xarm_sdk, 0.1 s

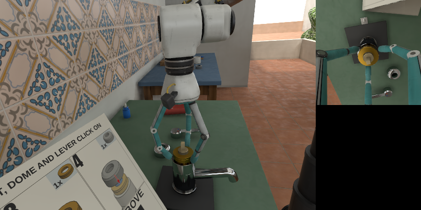R 496 33 122, 0 0 -100, 49 -87 0, 54, tips 0 -33 199, 30 17 200, -29 17 199. Base. Camera 596 433 426, -11 -92 -39, -98 15 -8
arm.set_servo_cartesian([496.3, 33.1, 121.7, 180.0, 0.1, 29.3])
arm.set_gripper_position(263)
arm.move_thumb(0.0, -32.8, 199.5)
arm.move_index(29.5, 16.8, 199.5)
arm.move_middle(-29.3, 16.6, 199.5)
base.move(0.0, 0.0, 0.0)

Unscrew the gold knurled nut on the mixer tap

arm.set_servo_cartesian([496.3, 33.0, 121.6, 180.0, 0.1, 29.4])
arm.set_gripper_position(230)
arm.move_thumb(0.0, -30.8, 200.2)
arm.move_index(26.1, 14.3, 199.2)
arm.move_middle(-27.0, 15.9, 199.5)
